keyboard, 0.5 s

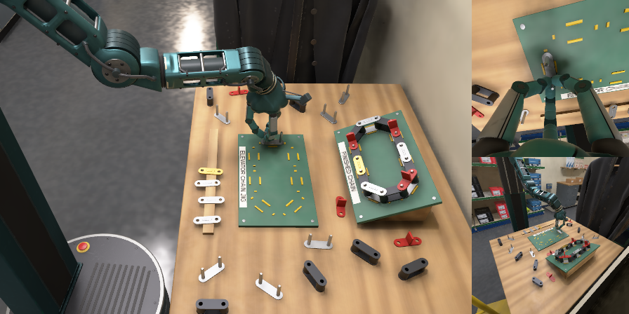R 81 711 802, 3 100 -2, -66 0 -75, 0, tips 0 -5 152, 9 5 152, -8 5 152. Base. Camera 752, 0 70 71, 100 -1 0

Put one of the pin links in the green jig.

> d1 f4 z10 thumb 0 -1 0 index 0 0 -1 middle 0 1 1
